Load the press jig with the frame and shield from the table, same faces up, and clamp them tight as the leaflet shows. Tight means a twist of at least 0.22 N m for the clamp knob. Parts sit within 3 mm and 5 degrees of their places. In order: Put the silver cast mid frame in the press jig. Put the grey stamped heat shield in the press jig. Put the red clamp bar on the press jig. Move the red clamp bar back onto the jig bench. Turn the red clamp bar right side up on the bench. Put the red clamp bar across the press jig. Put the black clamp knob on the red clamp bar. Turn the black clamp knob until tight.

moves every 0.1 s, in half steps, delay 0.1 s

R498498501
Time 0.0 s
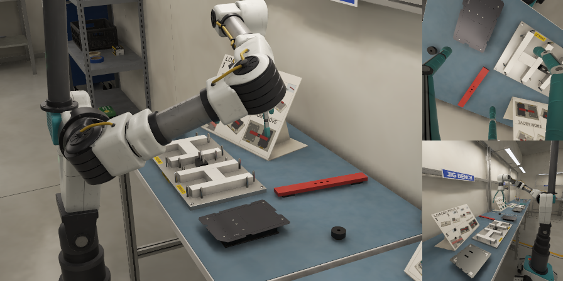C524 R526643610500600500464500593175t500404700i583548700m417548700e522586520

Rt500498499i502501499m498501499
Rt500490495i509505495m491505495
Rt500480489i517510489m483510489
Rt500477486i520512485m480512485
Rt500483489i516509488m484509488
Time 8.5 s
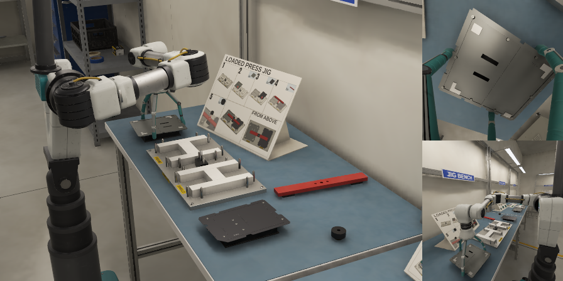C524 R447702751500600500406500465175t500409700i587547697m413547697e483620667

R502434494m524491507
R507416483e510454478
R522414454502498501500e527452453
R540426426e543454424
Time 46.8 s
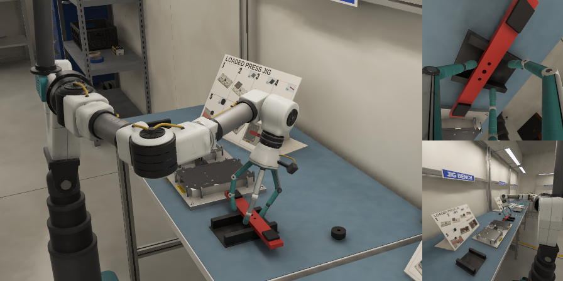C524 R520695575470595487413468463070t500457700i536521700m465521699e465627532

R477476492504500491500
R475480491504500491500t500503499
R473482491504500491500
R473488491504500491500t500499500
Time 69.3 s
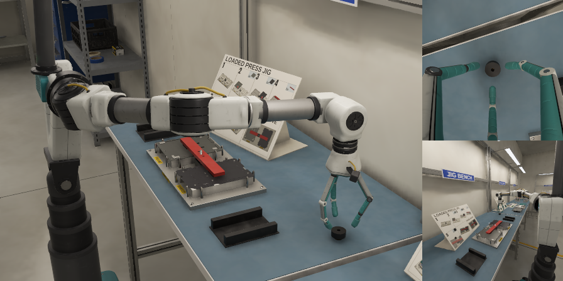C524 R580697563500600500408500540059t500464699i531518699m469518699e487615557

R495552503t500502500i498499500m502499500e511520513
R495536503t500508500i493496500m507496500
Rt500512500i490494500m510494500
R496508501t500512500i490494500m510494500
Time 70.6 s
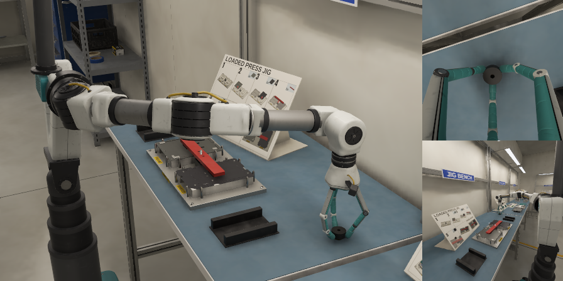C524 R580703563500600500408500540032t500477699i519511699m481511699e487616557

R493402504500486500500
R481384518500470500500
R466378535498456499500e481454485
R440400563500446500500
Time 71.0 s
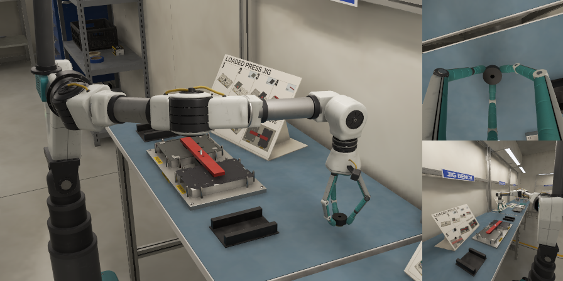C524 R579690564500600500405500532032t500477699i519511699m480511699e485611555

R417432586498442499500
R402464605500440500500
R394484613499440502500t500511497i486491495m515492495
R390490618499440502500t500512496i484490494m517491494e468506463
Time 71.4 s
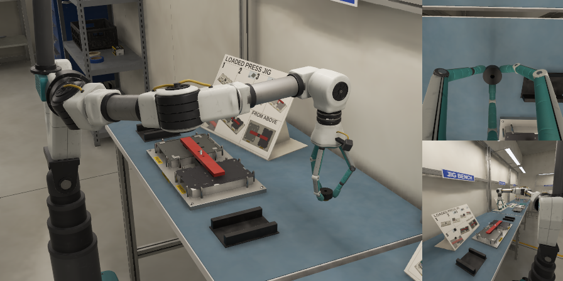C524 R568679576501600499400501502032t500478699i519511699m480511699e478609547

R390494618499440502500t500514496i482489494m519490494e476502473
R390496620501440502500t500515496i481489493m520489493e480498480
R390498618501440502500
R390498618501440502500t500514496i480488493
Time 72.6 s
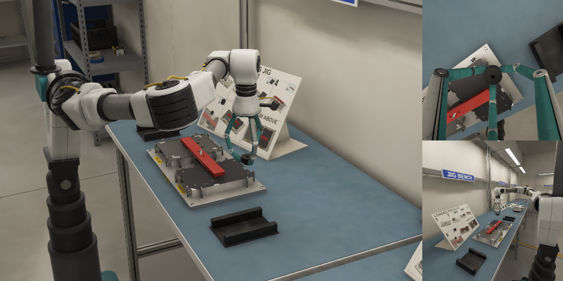C524 R520679630501600500441500420031t500478698i519511699m481511699e479604549

R391498616499440502500t500509498i486492496m514492496e537470564
R390496618502440501500e537466572
R393498617502440501500e537466578
R399500608502444501500i486492495
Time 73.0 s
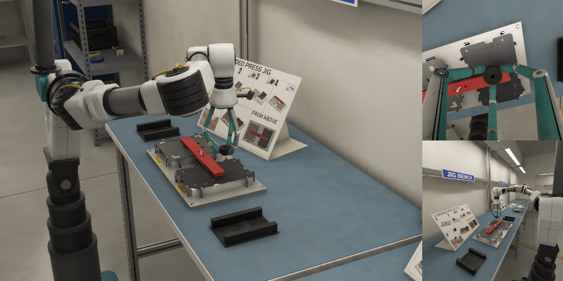C524 R506679645501600499465499406032t500478699i519511699m481511699e483600558

R408504598501450502500
R426514576501458502500t500510497i485492495m515492495
R446520556501466502500i486492495m514493495
R469518533
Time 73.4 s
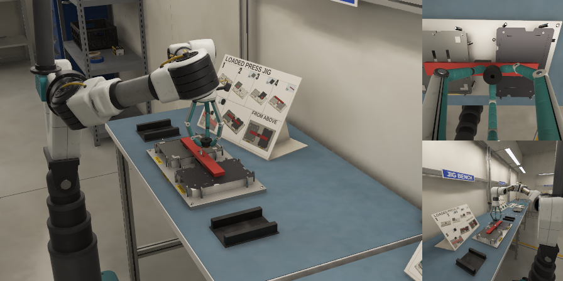C524 R492680661500600499492499400032t500478699i519511699m481511699e489595571

R483512518502488501500t500509498
R492504508
hold
hold
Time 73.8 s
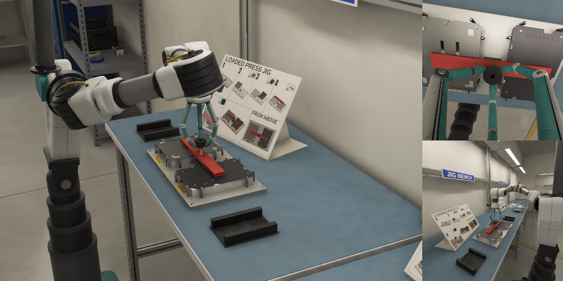C524 R488682665500600500502500400032t500478699i519511699m481511699e491596575

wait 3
R498498499
R500498500
hold
hold
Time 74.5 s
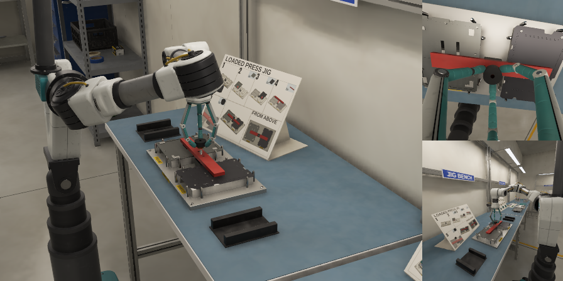C524 R488682665500600500502500400032t500478699i519511699m481511699e491596575

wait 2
R498500501
R497504503
R497508503
R495510503
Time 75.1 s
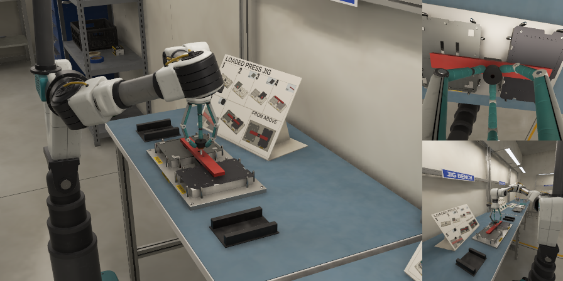C524 R488683665500600500502500400032t500478699i519511699m481511699e491597575

R496510501i486493495m513492496e500504500
R496510501e500504500
R498510501e500504500
R498510501
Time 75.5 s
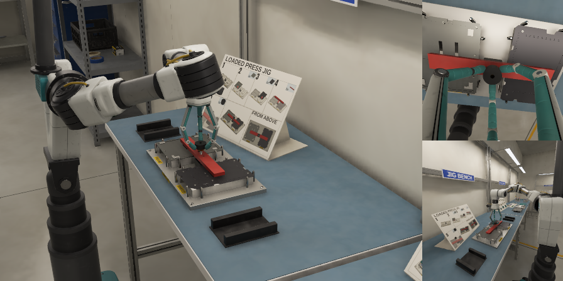C524 R488685665500600500502500400032t500477699i519511699m480511699e492597575

R498510501
R498508501
R498508501
R498508501
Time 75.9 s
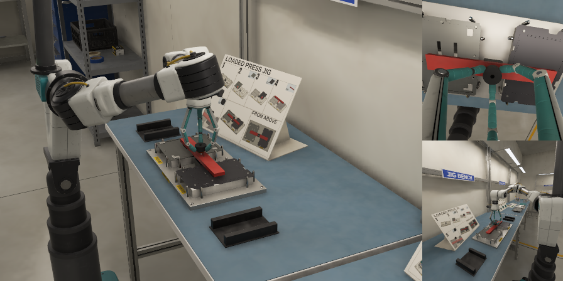C524 R488687665500600500502500400032t500477699i519511699m480511699e492598575

R498508501
R496506501
R498498501t500512496i484491494m518491494
hold
Rt500512497
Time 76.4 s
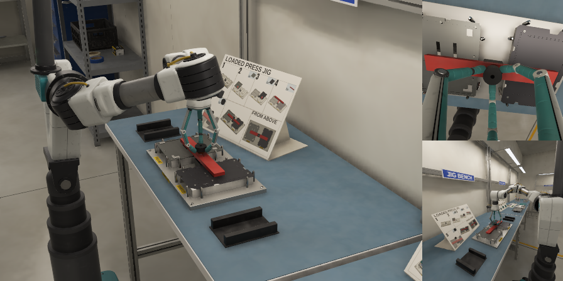C524 R488687665500600500502500400031t500478698i519512698m480511699e492598575

hold
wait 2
R498498499500546500500t500509498i487492496m514493496
R498498499500592500500e495490497
R498498499500632500500
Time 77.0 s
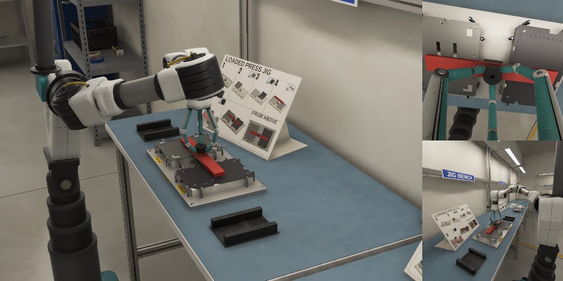C524 R488687665500600500493500400032t500478699i519511699m481511699e492598575

R498498501498648499500
R498498501500656500500e494484500
R498498501500658500500
R498498499500658500500e492482498
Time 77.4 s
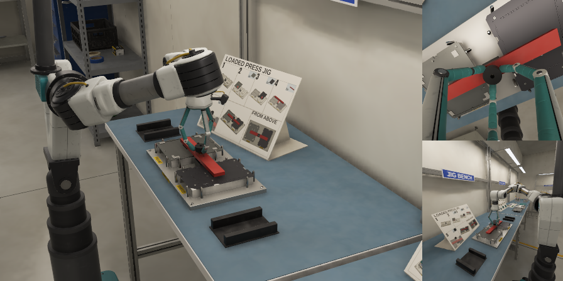C524 R488687665500600500426500433032t500478699i519511699m481512699e491595576

R498498499499658502500
R498498499499658502500e492480500
R498498499499658502500
R498498501500658500500i486494495m514491495e491478502
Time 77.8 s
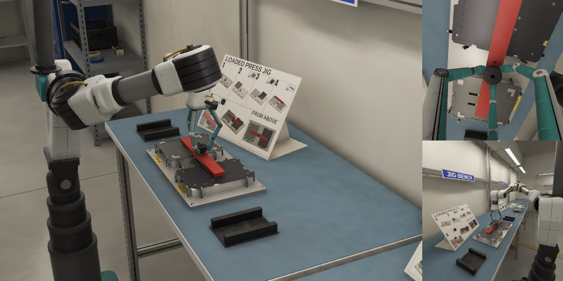C524 R488687665499600501400499509032t500478699i519511699m481512699e490592576

R498498501500658500500t500511497i484492495m516490494
R498498501500658500500t500509497i485493495m514491495e491480502
R498498501500660500500i485493496e491480502
R498498501499660502500e489474503
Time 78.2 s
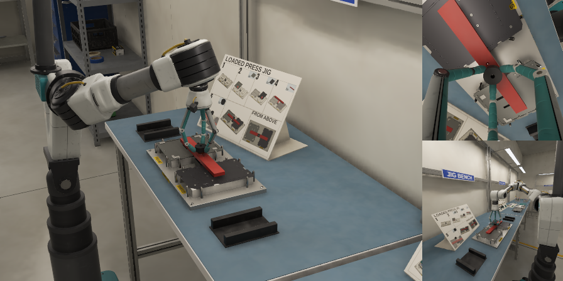C524 R488687665500600501439499579032t500478698i519512699m481512699e489589577

R498498499499660502500t500509498
R498498499500658500500e489476503
R498498501500658500500
R498498501500658500500e488472507
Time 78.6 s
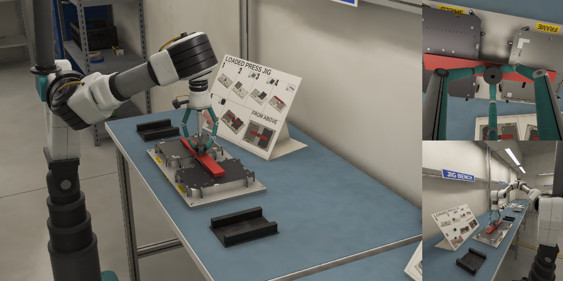C524 R488687665500600501517499598032t500478698i520512699m481512699e487584578

R498498501500658500500t500510497i482492494m515489495
R498498499500658500500t500509498i485494495m513491496e485468509
R498498501500658500500t500510497i483493494m514490495
R498498499500658500500t500509497i485494495m513491495e485468510
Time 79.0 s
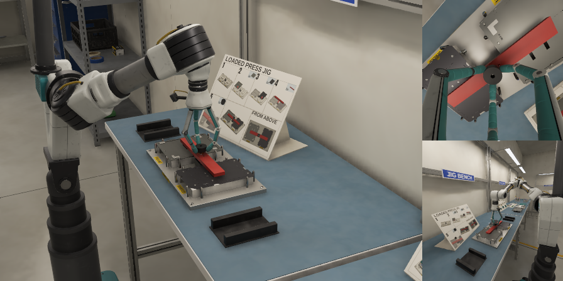C524 R488687665500600501584499554032t500478699i519511699m481511699e485580580

R498498499500658500500t500510497i484493495m514491495
R498498499500658500500t500509498i485494496m513492496e495490503
R498498501500658500500t500507498i489496497m510494497
R498498501500660500500t500502499i496499499m503498499
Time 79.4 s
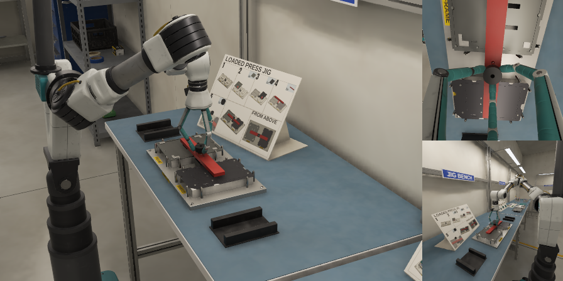C524 R488687665501600500597499475032t500477698i519511699m481511699e484576582

R498498501500644500500t500499500i500501500m499500500
R498498501500566500500t500499500i501501500m499501500
R498498499500476500500t500499500i501501500m498501500e504512491
R498500499500400500500t500498500i502502500
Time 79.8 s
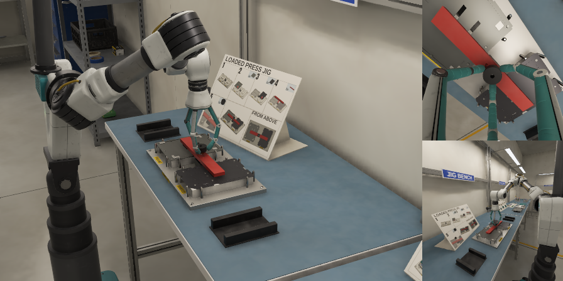C524 R488687665500600500563500423035t500475699i521512699m479512699e484575583

R498498499500362500500t500497500i502502500m498501500
R496498501501348498500i502501500m498501500e514536479
R496498501500344500500i502501500m498501500
R498498501501342498500i502501500m498501500e511532482
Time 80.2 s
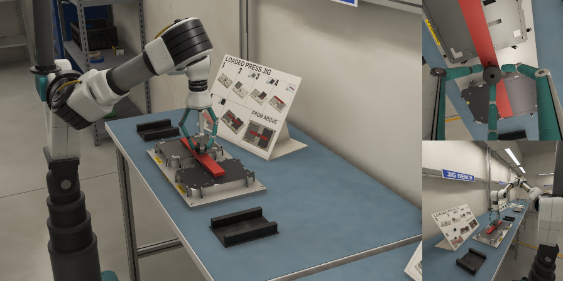C524 R488687665500600500598500479041t500472699i523514699m477513699e486580580

R498498501500340500500t500499500i502501500
R498498501500340500500t500499501e511532482
R498498501500340500500t500499501m499501500
R498498501501340498500e510532486
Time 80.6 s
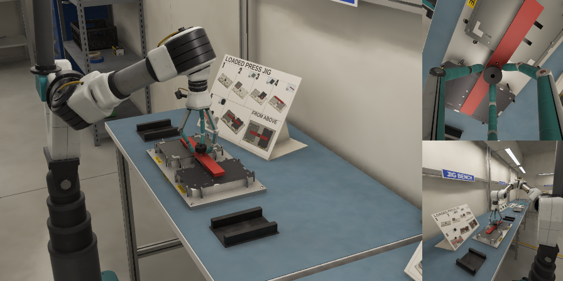C524 R488687665500600501581499559044t500471699i525515699m475514699e487585578

R498498501501340498500
R498498501501340498500e507524489
R498498501500340500500
R498498501498340499500
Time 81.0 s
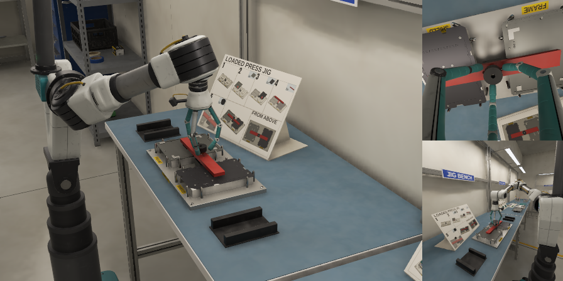C524 R488687665500600501511499599045t500471700i525515699m475515699e489589577

R498498501498340499500e510528492
R498498501501342498500
R498498501501342498500e506522493
R498498501501342498500
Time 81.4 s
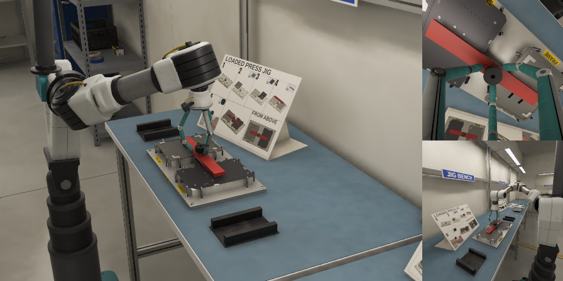C524 R488687665499600501434499575045t500471700i525515699m475515699e490593576

R498498501501340498500e504518493
R498498501500340500500
R498498501500340500500
R498498501500340500500e505520495
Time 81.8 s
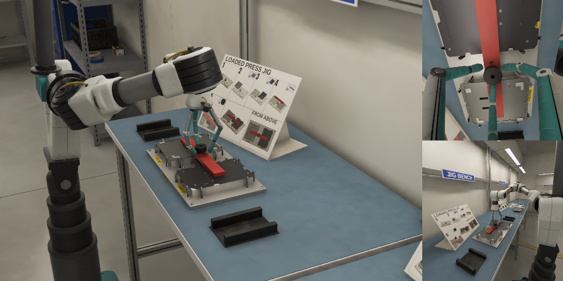C524 R488687665499600500400499501045t500471700i525515699m475515699e491596576

R498498501501340498500
R498498501501340498500
R496498501501340498500t500503500i498499500m501499500e504522493
R496498501501340498500t500505500i496498500m503498500
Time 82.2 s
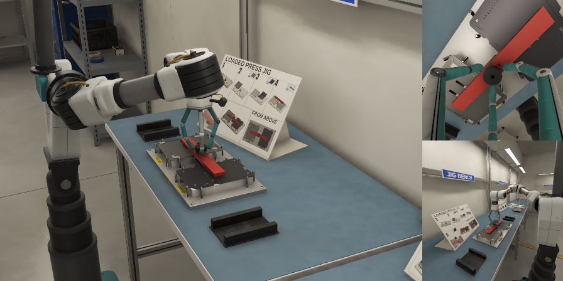C524 R488687665500600500432500426045t500471700i525515699m475515699e492599576

R498498501501348498500t500505500e502514494
R496496501500388500500t500505500i496498500m503498500
R498498501500432500500t500504500i496498500m503498500
Rt500501500i497498501m503498501
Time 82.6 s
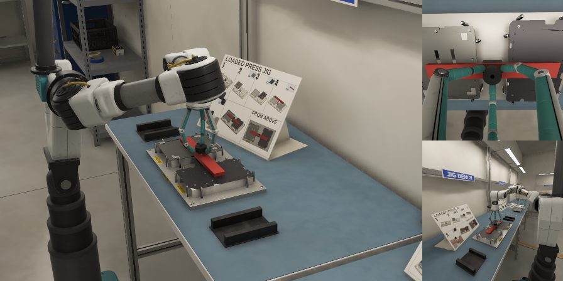C524 R488687665500600500499500400036t500476700i521512699m478513699e493600575

Rt500500499i501500500m499500500
Rt500508498i493495498m507496498
Rt500515496i485491494m515492495
R496498501500508500500t500519494i479487492m521488493
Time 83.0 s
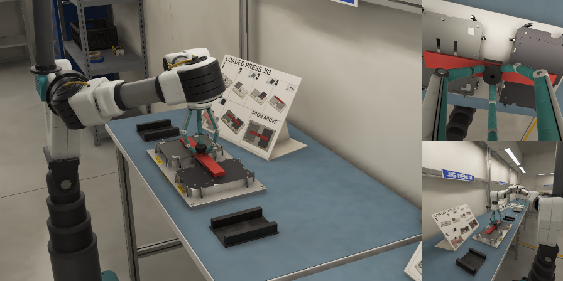C524 R488687665500600500507500400034t500477699i520512699m479512699e493600575

R496498499500546500500
R496498499500592500500e496494499
R498498499500630500500t500517495
R498498499500648500500i479489492m518487493e493484496
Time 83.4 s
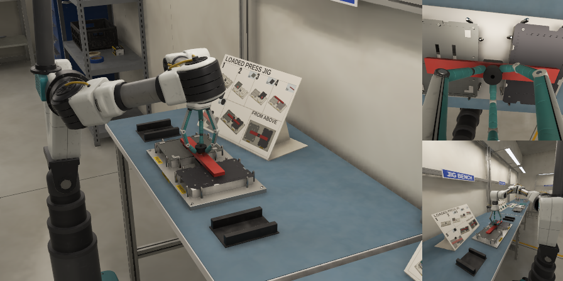C524 R488688665500600500481500402032t500478699i520510699m481512699e492599575

R498498499500656500500
R498496499500658500500t500512497i485493495m511491496
R498496501499660502500e494484500
R498498501499660502500
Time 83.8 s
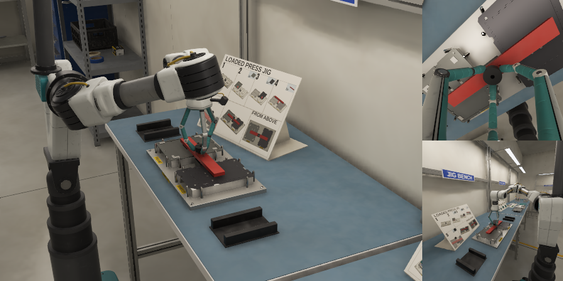C524 R488688665500600500416500445032t500478699i519511699m480512699e492597575

R498498501499660502500m513491495e492476500
R498498501500660500500
R498498501498660499500
R498498501500660500500e492482498
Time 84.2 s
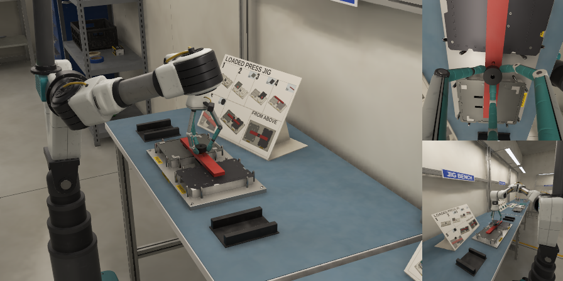C524 R488688665499600501403499526032t500478699i519511699m480512699e491594576

R498498501499660502500
R498496501500660500500t500511497m512490495e490478497
R498498501500660500500
R498498501500660500500e491478504
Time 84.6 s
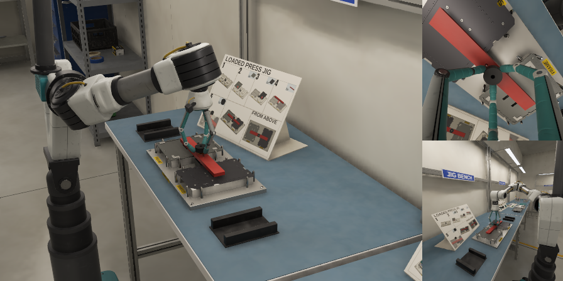C524 R488688665500600501454499589032t500478699i520511699m481512699e490590577

R498498501500660500500i484493495m511489496
R498496501500660500500e489474501
R498498499500660500500t500512497i483493495m512489496
R498496501500660500500e489476501
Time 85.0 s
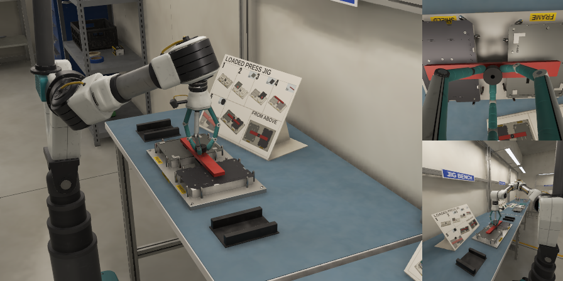C524 R488688665500600501535499594032t500478699i520512699m480512699e488587578

R498498499502660501500t500514496i481491493m515488494
R498498499500660500500t500516496i479490493m517487494e488474505
R498498499500660500500t500516495i478489492m518486493
R498496499500660500500e487470511
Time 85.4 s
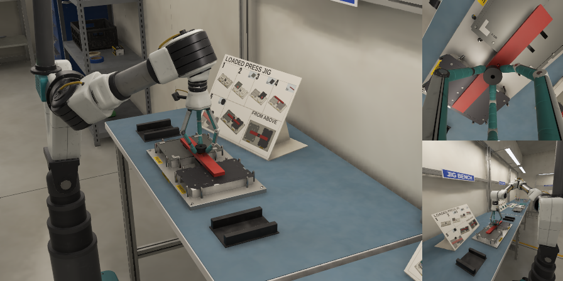C524 R488688665500600501589499546032t500478699i519512699m480512699e487584579

R498498499500660500500
R498498499500660500500t500512497i483492495m513490495e485466510
R498498499500658500500t500504499i494497499m505496499
R498498499500644500500t500499500i500501500m499500500
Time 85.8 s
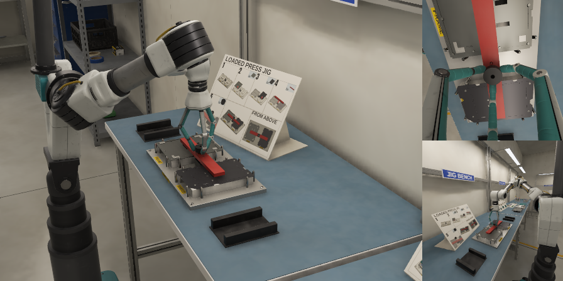C524 R488688665500600500590500456032t500478699i519511699m480512699e485578582

R498498499500566500500t500499500i501501500m499501500e493486504
R498498499500476500500t500499500i501502500m498501500
R498498499500400500500t500498500i502501500m498501500
R498498501501362498500t500496500i503502500m497502500e513534481
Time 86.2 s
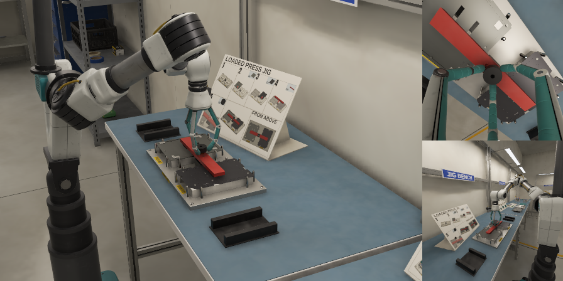C524 R488688665500600500571500430037t500475699i521513699m479513699e484577582

R498498501501348498500m498501500
R498498501501344498500i502501500m498501500e512534485
R498496501500342500500t500499500
R498498501500340500500m498500500e512534485
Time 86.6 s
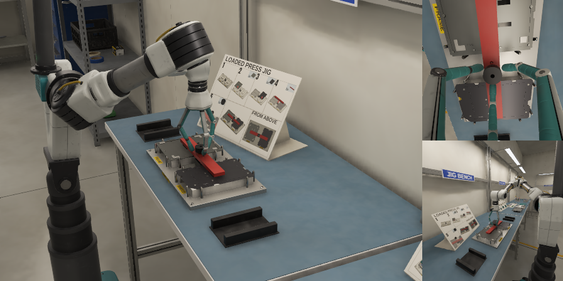C524 R488688665501600501599499490043t500472699i524514700m476514699e486581580

R498498501500340500500i501500500
R498498501501340498500e510530486
R498498501501340498500
R498498501501340498500e507524489
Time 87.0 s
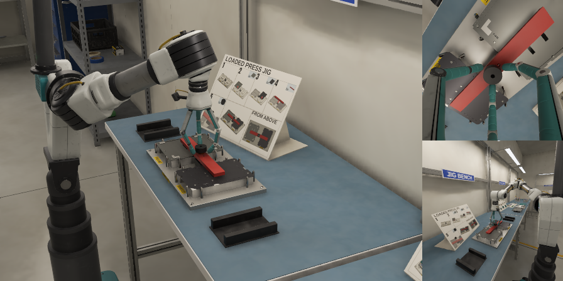C524 R488688665500600501567499574045t500471699i525514700m475514699e488586577

R498498501499340498500
R498498501498342499500
R498498501498342499500e510528494
R498498501500342500500
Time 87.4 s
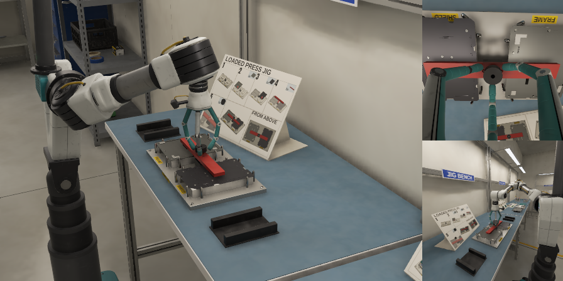C524 R488688665500600501490499599045t500471699i525514700m475514699e490590577

R498498501500340500500e507524489
R498498501501340498500
R496498501501340498500e505520495
R496498501501340498500
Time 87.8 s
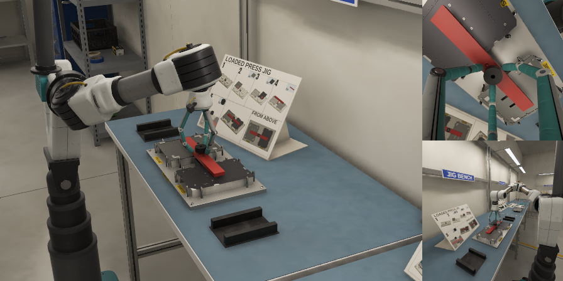C524 R488688665499600501419499559045t500471699i525514700m475514699e491594576

R498498501501340498500e504518493
R498498501500340500500
R498498501500340500500
R498498501500340500500e504522491
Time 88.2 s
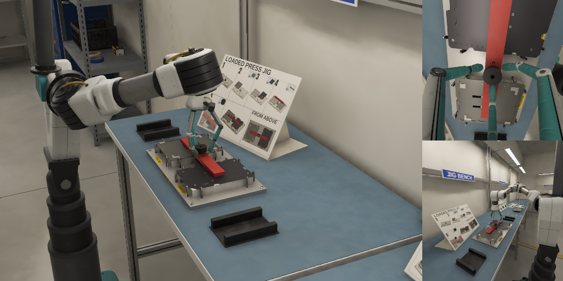C524 R488688665499600500402499480045t500471699i525514700m475514699e492596576

R498498499501340498500
R498498501501340498500t500503500i497499500m502499500e502514492
R496498501501340498500t500505500i495498500m504498500
R498496501501348498500
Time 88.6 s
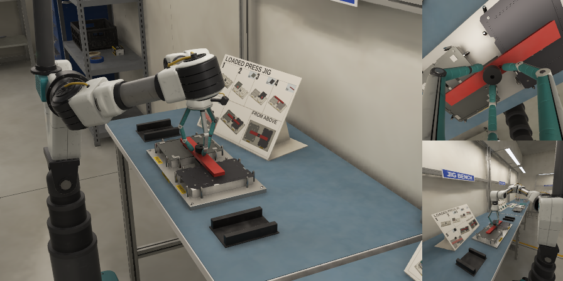C524 R488688665500600500450500414042t500473699i524514700m475514699e492599576

R496498501500388500500t500505500i496497500m504498500
R498498501500432500500t500500501i497498500m504498500
Rt500499500i497498500
Rt500505498i495496498m504498499
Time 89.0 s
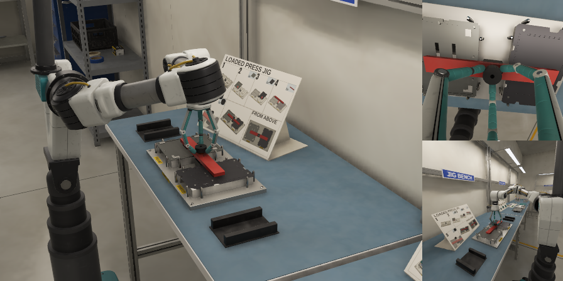C524 R488688665500600500505500400035t500475700i520512700m479511699e493601575

Rt500512496i487492495m512494496
R498498501t500517495i480487492m520490493
R498498501500508500500t500517495i480487492m521489492
R498496501500548500500e497494497
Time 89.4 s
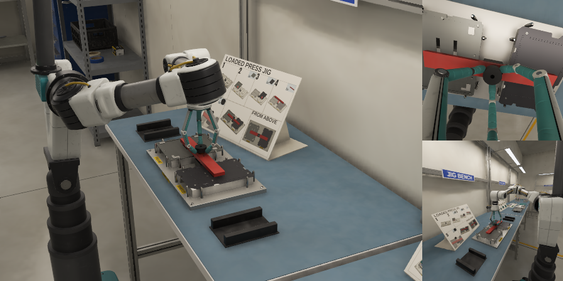C524 R488688665500600500507500400031t500478699i518512699m481511699e493601575

R498496501500592500500m520489493
R498496501500630500500i479488492m519489493e494482500
R498496501500648500500
R498498499500656500500e492480498
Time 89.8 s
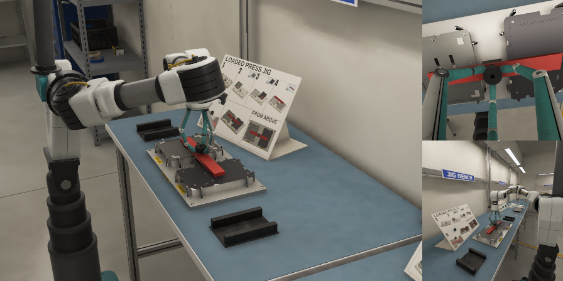C524 R488688665500600500454500411031t500478699i519512699m481511699e492599576

R498498499500658500500
R498496499500660500500
R498496499499660502500e492484498
R498496499499660502500
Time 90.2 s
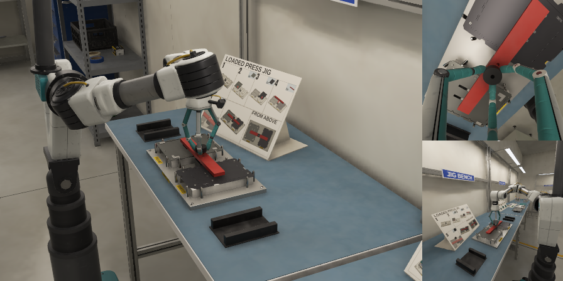C524 R488688665500600501404500473031t500478699i518512699m481511699e492597576

R498496499499660502500
R498496501498660499500e494482500
R498498501500660500500
R498498501500660500500e491476502
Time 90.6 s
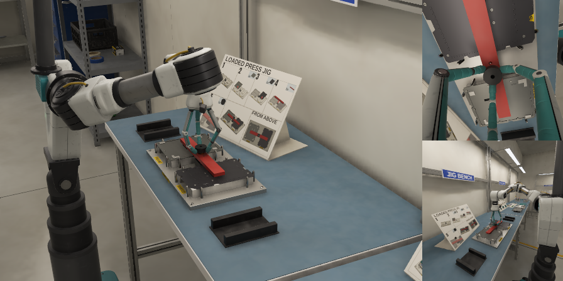C524 R488688665499600501416499554031t500478699i518512699m481511699e491594576

R498498499500660500500
R498496499499660502500e489474501
R498496501499660502500
R498498501499660502500t500514496i479489493m519488493
